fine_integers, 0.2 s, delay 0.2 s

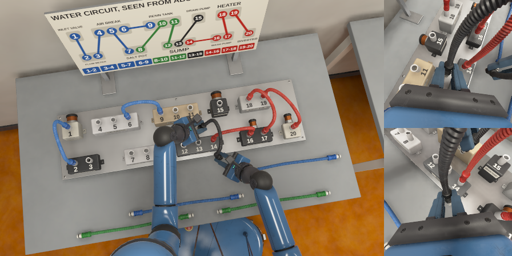R 415 129 99, 25 65 -72, 97 -16 19, 20. L 498 237 138, 49 -42 -77, -72 -68 -9, 20. Base. Camera 233 186 1361, 20 7 -98, 33 -94 0
41493,12853,9897,-19420,-17785,-9521,2007,49757,23726,13781,25384,-11476,9768,2016,0,0,0

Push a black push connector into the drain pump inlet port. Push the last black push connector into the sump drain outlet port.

42322,19414,11822,-19029,-14444,-11359,5,57112,21827,15065,23394,-9756,12777,0,-4,11,0
